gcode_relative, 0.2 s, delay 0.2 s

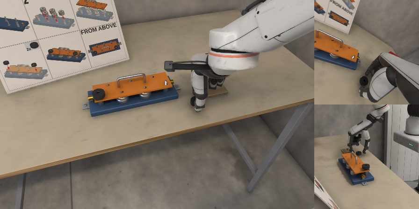R 554 70 27, 0 0 -100, 92 -39 0, 27, tips 21 33 176, 22 100 178, 9 62 105, -14 57 94, -30 55 84. Camera 139 359 507, 65 -25 -72, -36 -93 0

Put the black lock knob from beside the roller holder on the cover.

G91 G1 X0.2 Y-0.2 Z-0.4 A0.0 B0.0 C0.0 S26.4
M100 (index) -0.3 -1.5 0.1
